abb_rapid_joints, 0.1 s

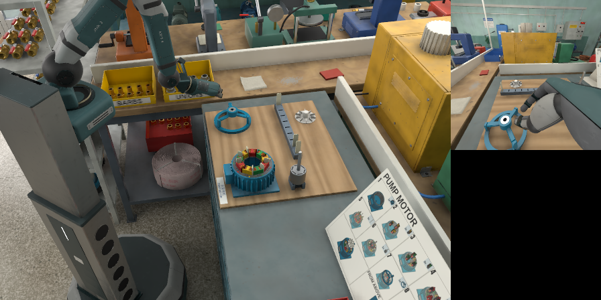R joints 34 42 133 -48 54, 496 -251 217, 62 17 -77, 26 -96 0, 4, tips 15 33 125, 16 61 125, 7 44 74. Torso joints 859. Base. Camera -578 -977 1113, 62 40 -68, 51 -86 -4
MoveAbsJ [34.2,42.3,133.4,-48.3,54.4], vmax, fine, tool0;
g_MoveTo 4.4;
Set_thumb [15.2,32.8,124.8];
Set_index [15.9,60.5,125.5];
Set_middle [6.6,43.8,73.6];
Set_torso [858.8];
Set_base [0.0,0.0,0.0];

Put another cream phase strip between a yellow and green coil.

MoveAbsJ [34.4,42.3,133.3,-48.0,54.2], vmax, fine, tool0;
Set_index [15.5,60.0,125.4];
Set_middle [6.6,43.8,73.3];
Set_base [7.7,0.0,0.4];
